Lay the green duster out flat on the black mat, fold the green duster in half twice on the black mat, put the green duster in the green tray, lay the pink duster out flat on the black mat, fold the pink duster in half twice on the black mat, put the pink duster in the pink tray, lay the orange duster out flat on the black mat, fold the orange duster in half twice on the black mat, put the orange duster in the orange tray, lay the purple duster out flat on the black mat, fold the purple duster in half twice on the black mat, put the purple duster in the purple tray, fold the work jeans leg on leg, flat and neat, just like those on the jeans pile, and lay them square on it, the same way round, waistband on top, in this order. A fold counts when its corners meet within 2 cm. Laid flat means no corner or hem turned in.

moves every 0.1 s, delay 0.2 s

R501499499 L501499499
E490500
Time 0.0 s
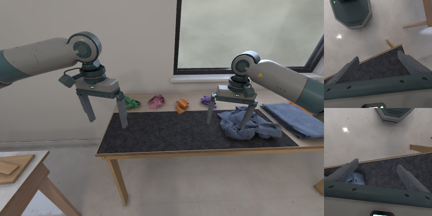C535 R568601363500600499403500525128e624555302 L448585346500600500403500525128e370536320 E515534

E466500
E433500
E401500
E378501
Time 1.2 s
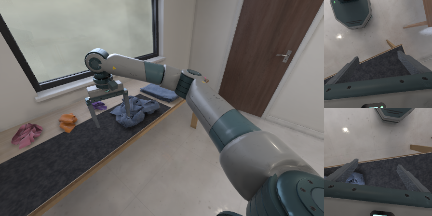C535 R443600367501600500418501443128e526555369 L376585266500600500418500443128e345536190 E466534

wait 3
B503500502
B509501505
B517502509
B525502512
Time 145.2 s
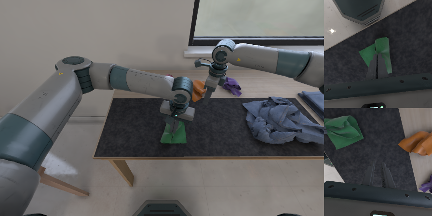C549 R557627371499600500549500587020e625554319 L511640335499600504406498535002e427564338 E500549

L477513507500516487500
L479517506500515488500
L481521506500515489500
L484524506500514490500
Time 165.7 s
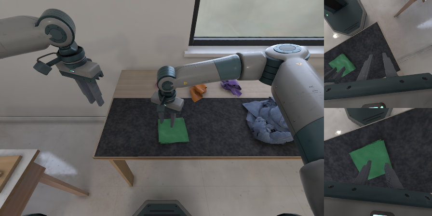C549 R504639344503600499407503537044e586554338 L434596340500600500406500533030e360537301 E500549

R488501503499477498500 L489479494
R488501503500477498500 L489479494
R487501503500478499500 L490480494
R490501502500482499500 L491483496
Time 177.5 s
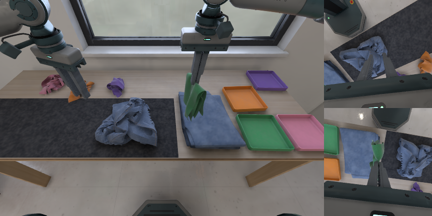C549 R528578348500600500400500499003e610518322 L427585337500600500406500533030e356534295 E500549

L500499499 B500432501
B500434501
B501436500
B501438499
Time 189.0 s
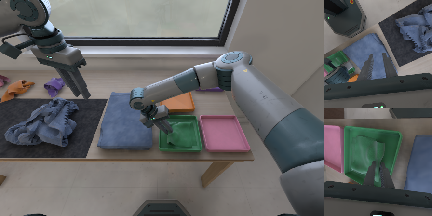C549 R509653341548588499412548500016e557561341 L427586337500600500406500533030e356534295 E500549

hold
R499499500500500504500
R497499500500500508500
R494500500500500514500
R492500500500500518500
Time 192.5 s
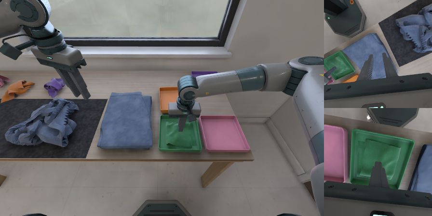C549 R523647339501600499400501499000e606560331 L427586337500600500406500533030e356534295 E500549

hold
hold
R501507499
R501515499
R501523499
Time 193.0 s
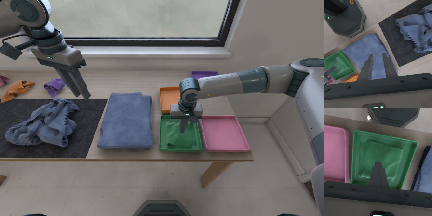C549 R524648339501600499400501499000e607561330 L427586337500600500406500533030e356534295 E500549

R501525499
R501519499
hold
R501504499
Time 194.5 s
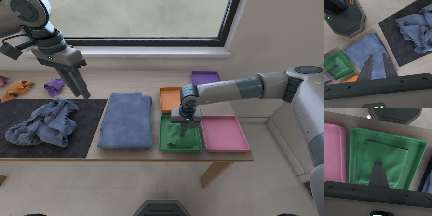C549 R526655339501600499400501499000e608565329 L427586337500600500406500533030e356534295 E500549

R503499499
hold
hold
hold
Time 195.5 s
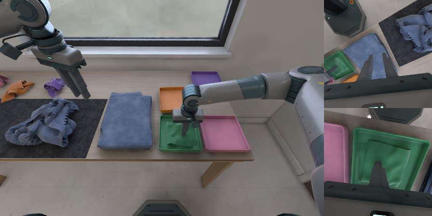C549 R527656340501600499400501499000e609565328 L427586337500600500406500533030e356534295 E500549

R508500501
R508499501
R507499501
R506499501
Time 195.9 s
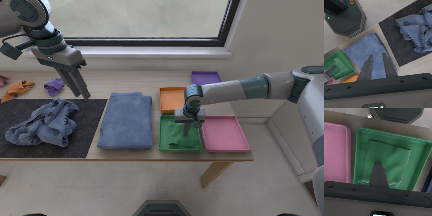C549 R530656340501600499400501499000e611564328 L427586337500600500406500533030e356534295 E500549

hold
hold
hold
hold
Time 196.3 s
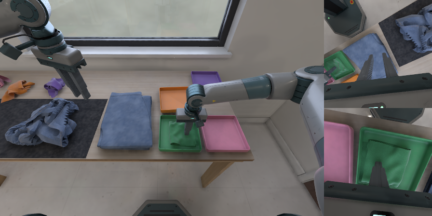C549 R531656340501600499400501499000e612564327 L427586337500600500406500533030e356534295 E500549

R501491499
R500483499
R492476500501500498500
R483476500501500495500
R472482500500500494500
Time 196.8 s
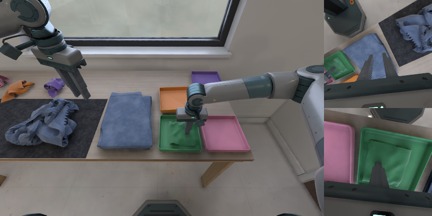C549 R531653341501600499400501500000e612562327 L427586337500600500406500533030e356534295 E500549

R466488502500500494500
R469493501500500495500
R476496501
R486498500500500498500
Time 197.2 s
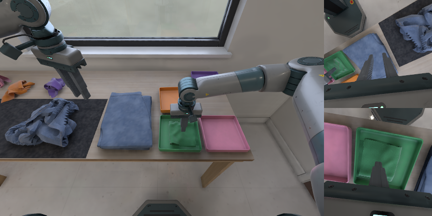C549 R523647341507600499400507500000e600559333 L427586337500600500406500533030e356534295 E500549

hold
R498499499
hold
R500499499
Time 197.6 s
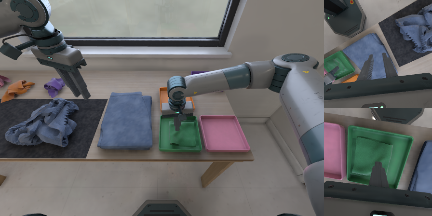C549 R518647341509600499400509500000e595559335 L427586337500600500406500533030e356534295 E500549

hold
R500500499500500500540
R494507499500500500540
R488515500500500500540
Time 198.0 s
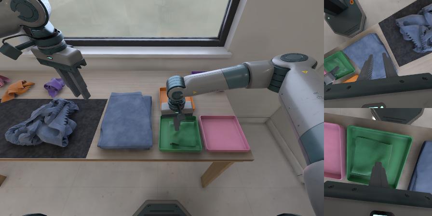C549 R518647341509600499400509500003e595559335 L427586337500600500406500533030e356534295 E500549

R488524499500500500526
R492528499e489516502
R497522498
hold
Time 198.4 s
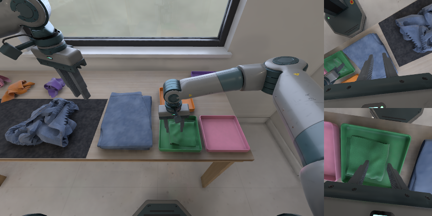C549 R514653341510600499400510500060e591563336 L427586337500600500406500533030e356534295 E500549

hold
hold
hold
hold
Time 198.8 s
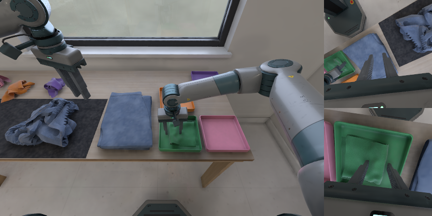C549 R514656341509600499400509500060e590564336 L427586337500600500406500533030e356534295 E500549

R501501499500500500497
R502501499
hold
R503501499500500500497
R504501499
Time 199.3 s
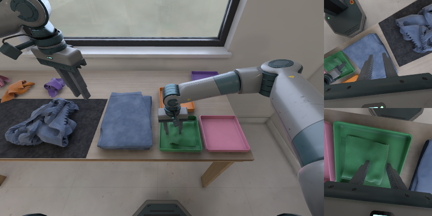C549 R514656341509600499400509500057e591564336 L427586337500600500406500533030e356534295 E500549

R504501499500500499497
hold
R503500499500500499497
hold
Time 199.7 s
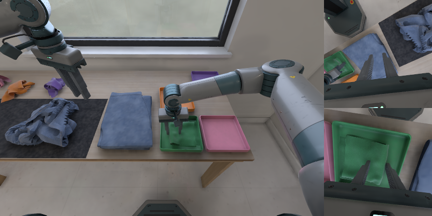C549 R515656341509600500400509500051e591564336 L427586337500600500406500533030e356534295 E500549

R502500499500500500497
hold
R501500499500500500497
hold
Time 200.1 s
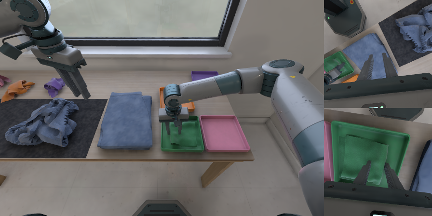C549 R515656341509600499400509500045e592564336 L427586337500600500406500533030e356534295 E500549

R501500499500500499497
hold
R501500499500500500497
R502500499
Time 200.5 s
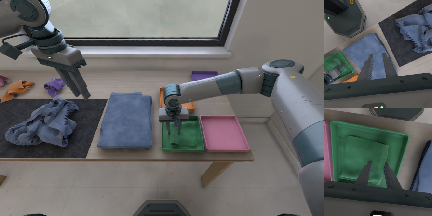C549 R515656341509600499400509500039e591564336 L427586337500600500406500533030e356534295 E500549

R504500499500500500497
R506501499
R506500499500500500497
hold
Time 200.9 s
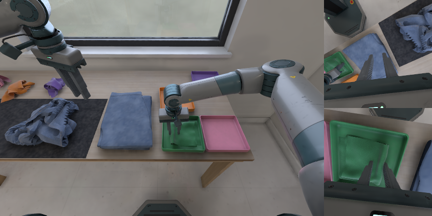C549 R515656341509600499400509500033e592564336 L427586337500600500406500533030e356534295 E500549

R504500499500500500497
hold
R503500499500500500497
R503499500
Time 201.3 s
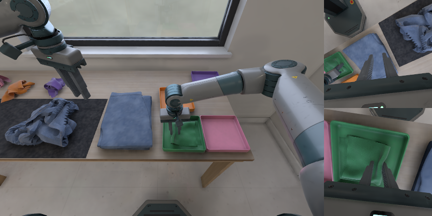C549 R516656341509600499400509500028e593564335 L427586337500600500406500533030e356534295 E500549

R504500499500500500497
hold
R503500499500500500497
hold
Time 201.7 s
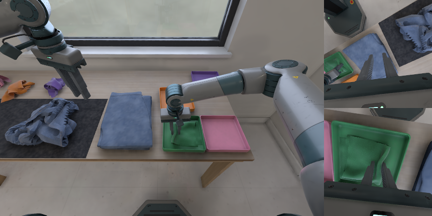C549 R517656341509600499400509500023e593564335 L427586337500600500406500533030e356534295 E500549

R503500499500500500497
R503500499
R504500499500500500497
hold
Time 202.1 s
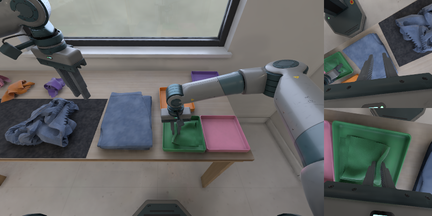C549 R518656341509600499400509500018e594564335 L427586337500600500406500533030e356534295 E500549

R503500499500500500497
R503500499
R503500500
R503500500
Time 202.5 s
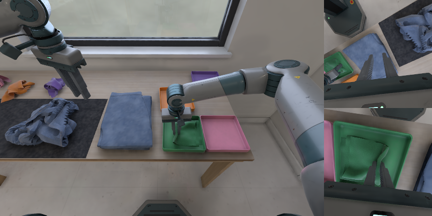C549 R518656341509600499400509500013e594564335 L427586337500600500406500533030e356534295 E500549

R503500500
R503501499
R503501499
hold
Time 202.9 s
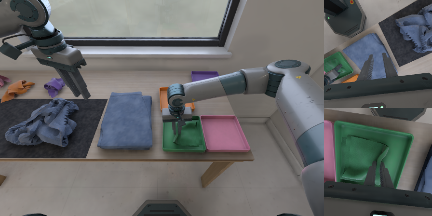C549 R519656342509600499400509500013e595564335 L427586337500600500406500533030e356534295 E500549

R503501499
hold
R503500499
R503500499
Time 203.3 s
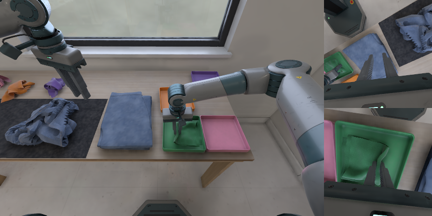C549 R519656342509600499400509500014e596564335 L427586337500600500406500533030e356534295 E500549

R503500499
R503500499
R503501499
R503501499
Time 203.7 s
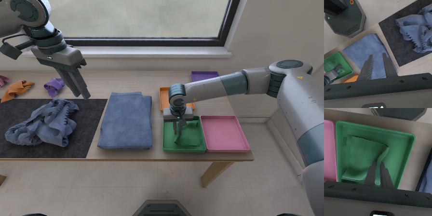C549 R520656342509600499400509500013e596564334 L427586337500600500406500533030e356534295 E500549

hold
hold
hold
hold
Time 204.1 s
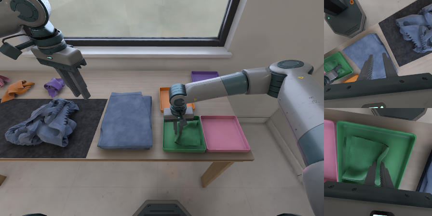C549 R520656342509600499400509500014e596564334 L427586337500600500406500533030e356534295 E500549

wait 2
R501501498500500500493
R501501498500500500493
R501501498500500500494
R502501499500500500495
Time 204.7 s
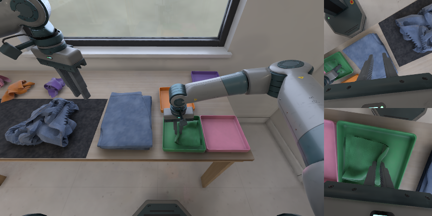C549 R520656342509600499400509500011e596564334 L427586337500600500406500533030e356534295 E500549

R502501499500500500495
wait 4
R503491498
R505480498
R508467498
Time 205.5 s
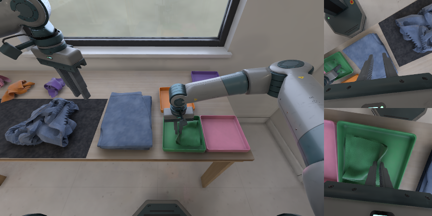C549 R521655342509600499400509500010e597564334 L427586337500600500406500533030e356534295 E500549

R511458499
R515454499
R519454499
R522455498
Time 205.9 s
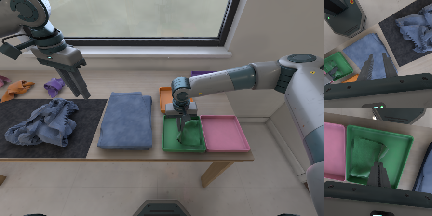C549 R523644341509600500400509500004e601556333 L427586337500600500406500533030e356534295 E500549

R523456498
R522456498e520471489
R518454499
R512452500500500501500
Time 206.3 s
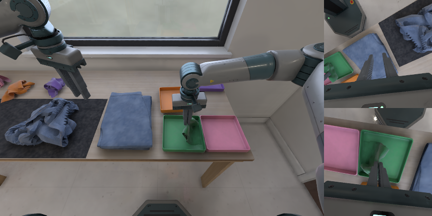C549 R530630341509600500400509500004e608548330 L427586337500600500406500533030e356534295 E500549

R506451501
R502450501500500502500
R499449501500500503500
R498449502500500503500e503472493
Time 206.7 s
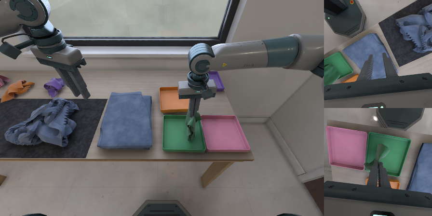C549 R533615342508600500400508500004e612538327 L427585337500600500406500533030e356534295 E500549

R496450503500500503500
R493451505499500503500
R489452505499500503500
R486453506500500503500
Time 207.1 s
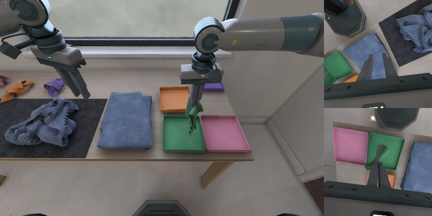C549 R531599343504600500400504500004e613530325 L427585337500600500406500533030e356534295 E500549

R484455506
R485462504500500502500
R487471502e488484501
R492482501
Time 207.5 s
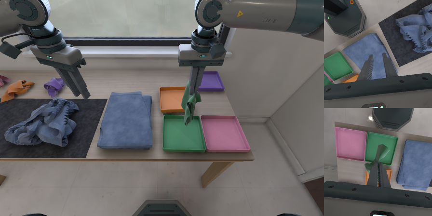C549 R527585345502600499400502500004e609523325 L427585337500600500406500533030e356534295 E500549

hold
hold
hold
hold
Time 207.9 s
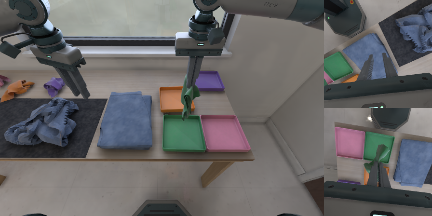C549 R525580346501600499400501500004e607519325 L427585337500600500406500533030e356534295 E500549

hold
hold
hold
hold
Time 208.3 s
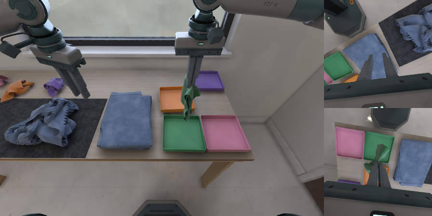C549 R525580346501600499400501500004e607519325 L427585337500600500406500533030e356534295 E500549

hold
hold
hold
hold
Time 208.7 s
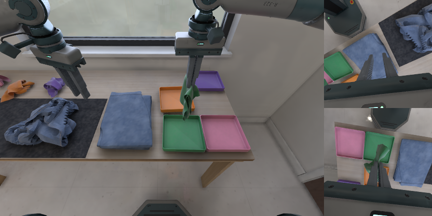C549 R525580346501600499400501500004e607519325 L427585337500600500406500533030e356534295 E500549

hold
hold
hold
hold
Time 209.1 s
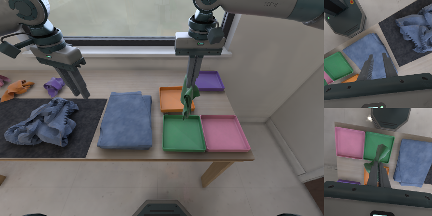C549 R525580346501600499400501500004e607519325 L427585337500600500406500533030e356534295 E500549

hold
hold
hold
B500504500
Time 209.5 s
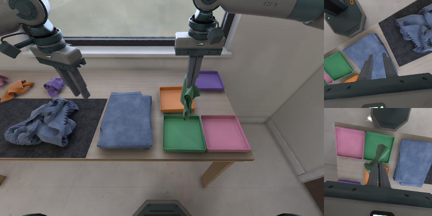C549 R525580346501600499400501500004e607519325 L427585337500600500406500533030e356534295 E500549

B500509500
B500514500
B500519500
B500524500
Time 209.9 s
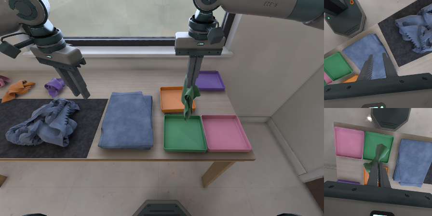C549 R524580346501600499400501500004e607519325 L427585337499600500406499533030e355534295 E500549

B500529499
B500534499
B500538500
B500542500
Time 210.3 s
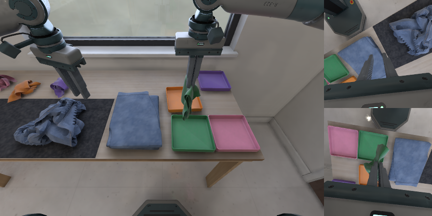C549 R524580346501600499400501500004e607519325 L427585337499600500406499533030e355534295 E500549

B500546500
B500550500
B500554500
B500557499
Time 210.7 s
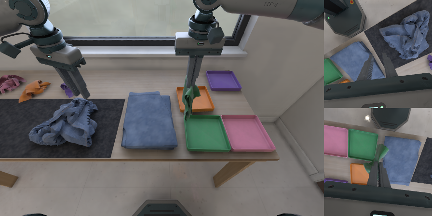C549 R524580346501600499400501500004e607519325 L427585337499600500406500533030e355534295 E500549

B500560499
B500563500
B500566500
B500568499
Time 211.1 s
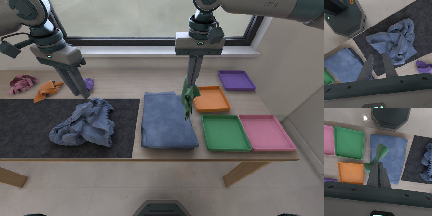C549 R524580346501600499400501500004e607519325 L427585337500600500406500533030e355534295 E500549

B500570499
B500572500
B500573500
B500574499
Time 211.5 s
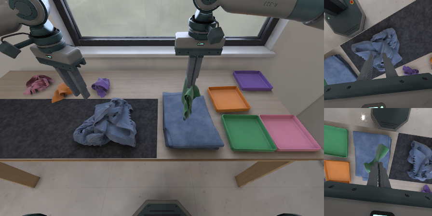C549 R524580346501600499400501500004e607519325 L427585337500600500406500533030e355534295 E500549

B500575499
B499575499
B499575500
B500575500
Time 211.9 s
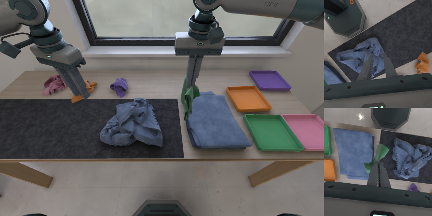C549 R525580346501600499400501500004e607519325 L427585337500600500406500533030e356534295 E500549

B500574499
B500572499
B500571500
B500570500
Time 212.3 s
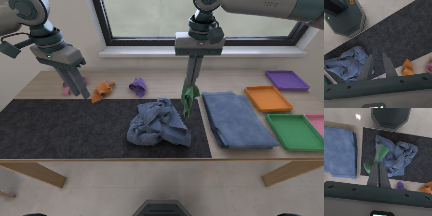C549 R525580346501600499400501500004e608519325 L427585337500600500406500533030e356534295 E500549

B500568499
B500565499
B500562500
B500559500
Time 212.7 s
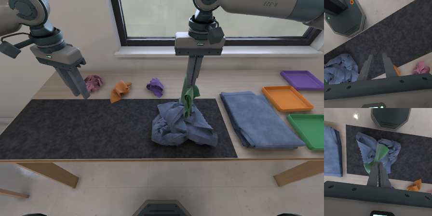C549 R525580346501600499400501500004e608519325 L427585337500600500406500533030e356534295 E500549

B500556499
B500553499
B500549500
B500545500
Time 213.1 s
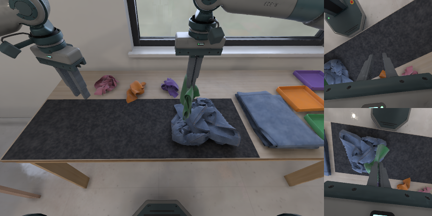C549 R525580346501600499400501500004e608519325 L427585337500600500406500533030e356534295 E500549

B500541500
B500537500
B500532500
B500527499
